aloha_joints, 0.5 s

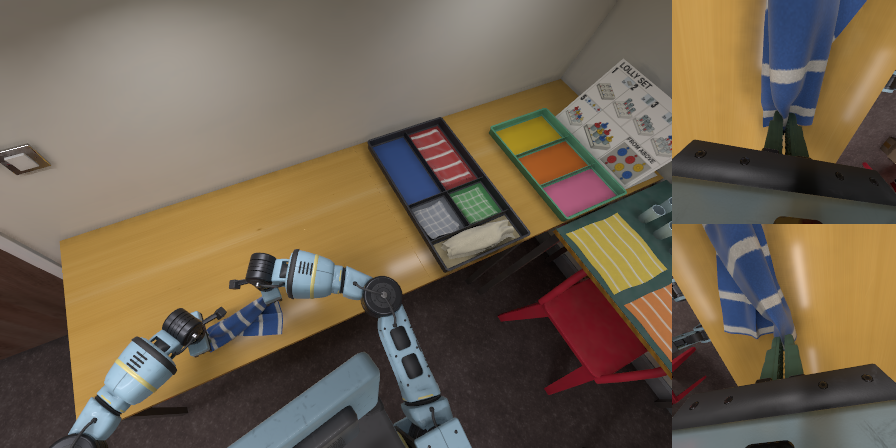R joints 132 10 -95 69 -81 90 -31, 592 -32 894, 0 0 -100, 100 0 0, 5. L joints 134 37 -106 96 -83 79 -33, 554 196 839, 2 1 -100, -100 0 -2, 6. Torso joints 317. Base. Camera 251 -48 1943, 41 -22 -89, -41 -91 4
[2.346, 0.653, -1.859, 1.672, -1.451, 1.383, -0.583, 0.05, 2.298, 0.171, -1.657, 1.206, -1.408, 1.572, -0.539, 0.04, 0.317, 0.000, 0.000, 0.000]

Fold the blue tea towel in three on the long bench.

[2.348, 0.679, -1.869, 1.726, -1.570, 1.309, -0.532, 0.03, 2.294, 0.141, -1.658, 1.141, -1.416, 1.571, -0.573, 0.02, 0.317, 0.000, 0.000, 0.000]
